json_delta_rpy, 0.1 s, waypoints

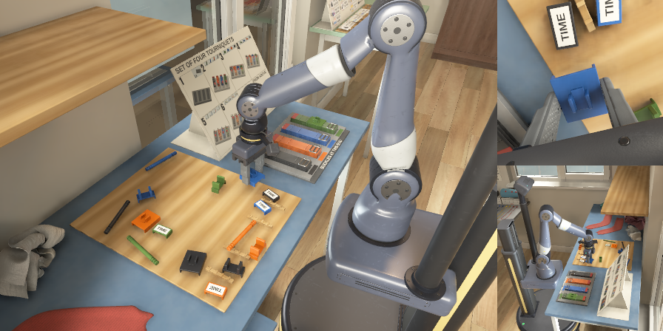R 409 48 48, 0 0 -100, 31 95 0, 45. Base. Camera 138 769 698, 28 -73 -63, -93 -37 0

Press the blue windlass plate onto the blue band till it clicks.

{"arm": {"position": {"x": -21.4, "y": -75.7, "z": 13.8}, "rotation": {"roll": -0.5, "pitch": 0.0, "yaw": 0.0}, "grip": 0.32}, "base": {"forward": 0.0, "left": -0.4, "turn_left": 0.0}}
